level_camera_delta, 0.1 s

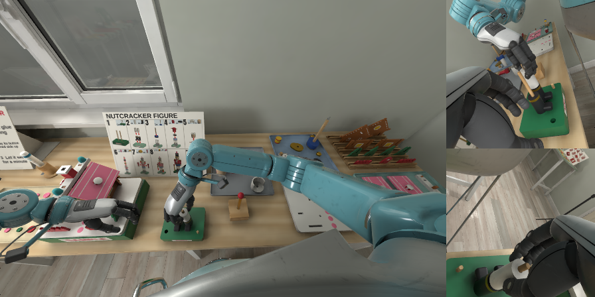R -125 493 165, -2 100 1, -70 -1 -71, 19, tips 14 30 124, 24 65 125, 6 64 124. L -293 482 129, 33 93 -12, -86 25 -44, 43, tips 15 -18 124, 24 -76 126, 7 -76 126. Base. Head -16 48. Camera 624, 0 74 67, 100 0 0

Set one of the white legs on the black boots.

R500504500500500500485t501513497i499494498m501494498 L500500500500500500499t500500500i500500500 B500500500
